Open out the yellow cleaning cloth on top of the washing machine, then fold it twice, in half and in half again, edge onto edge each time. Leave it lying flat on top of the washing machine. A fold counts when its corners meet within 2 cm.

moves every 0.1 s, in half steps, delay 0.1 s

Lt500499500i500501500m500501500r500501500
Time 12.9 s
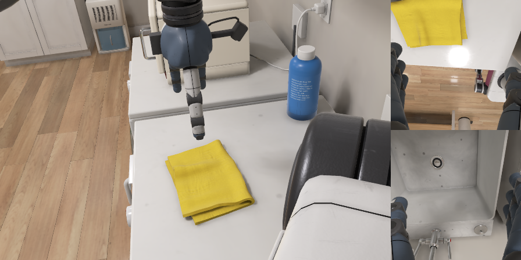C535 R519591275500600500488500599126t500425645i523574647m500574647r477574647e483514207 L493588387500600500511500401126t500576645i523426647m500426647r477426647e462507318

L496512504500514500500t500491500i500509500m500509500r500509500
L489532511500536500500t500488500i500512500m500512500r500512500
L481552519500558500500t500489500i500511500m500511500r500511500
L476566524500574500500t500491500i500511500m500511500r500511500
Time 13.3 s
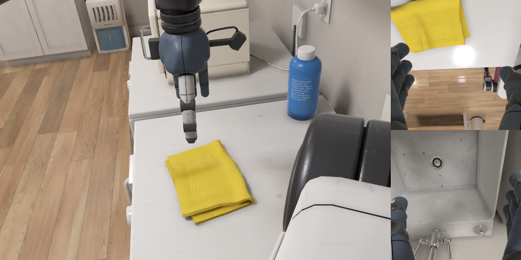C535 R519591275500600500488500599126t500425645i523574647m500574647r477574647e483514207 L491594390500600500487500401110t500565645i523438647m500438647r477438647e461506323

L474572526500582500500t500493500i500511500m500511500r500511500
L474574526500586500500t500494500i500511500m500511500r500511500
L474574526500586500500t500494500i500511500m500511500r500511500
L472574526500584500500t500493499i500511500m500511500r500511500e478510579
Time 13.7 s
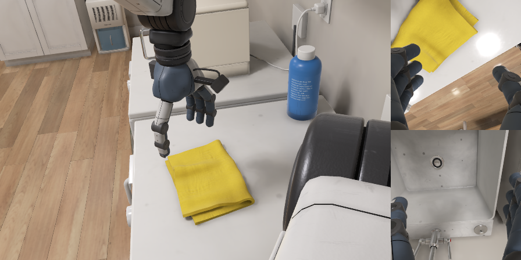C535 R519591275500600500488500599126t500425645i523574647m500574647r477574647e483514207 L485612396500600500426500433087t500557646i523452647m500452647r477452647e455505339

L476566524500576500500t500492499i500511500m500511500r500511500e483514569
L481552519500562500500t500491500i500511500m500511500r500511500
L487532511500540500500t500490500i500512500m500512500r500512500
L494514506t500490500i500512500m500512500r500512500
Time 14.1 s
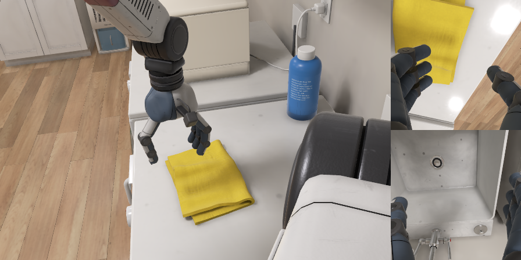C535 R519591276500600500488500599126t500425645i523574647m500574647r477574647e483514207 L481622399500600500406500465067t500549645i523464647m500464647r477464647e452508351

Lt500490500i500505500m500505500r500505500
Lt500491500i500506500m500506500r500506500
Lt500489500
Lt500488500
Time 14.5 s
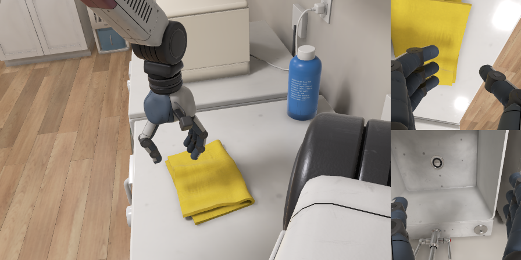C535 R519591275500600500488500599126t500425645i523574647m500574647r477574647e483514207 L481622399500600500406500466049t500538645i523472647m500472647r477472647e452508352

Lt500495499i500504499m500504499r500504499
Li500498500m500498500r500498500
L500512504500502500500t500498500
L497532510500504502500i500497500m500497500r500497500
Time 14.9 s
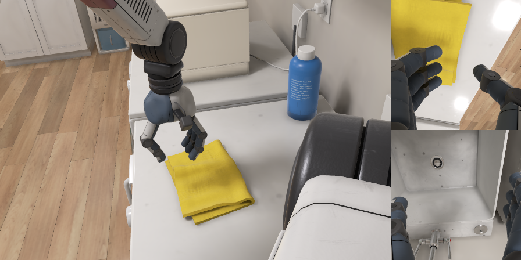C535 R519591275500600500488500599126t500425645i523574647m500574647r477574647e483514207 L481624400500600500406500467042t500532645i523472647m500472647r477472647e452508352

L493554517498504504500
L492568521498504506500
L492568521500506506500
L493562517500506504500
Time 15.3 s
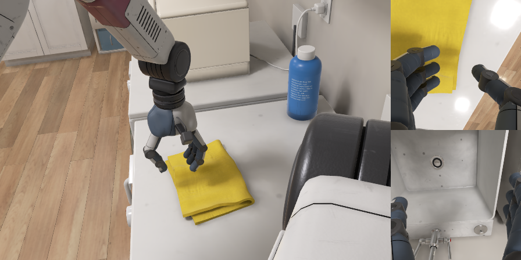C535 R519591276500600500488500599126t500425645i523574647m500574647r477574647e483514207 L480636404496600499405495470042t500530645i523471647m500471647r477471647e457517360

L495550512
L498538506
L500528502500500500500
L500522500
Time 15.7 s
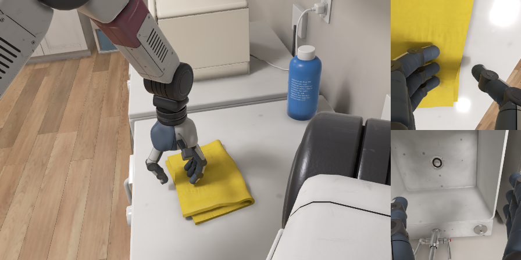C535 R519591275500600500488500599126t500425645i523574647m500574647r477574647e483514207 L479645405495600498404494472042t500530645i523471647m500471647r477471647e459523365

L500514500
L500506500
hold
hold
L480500494500502498500
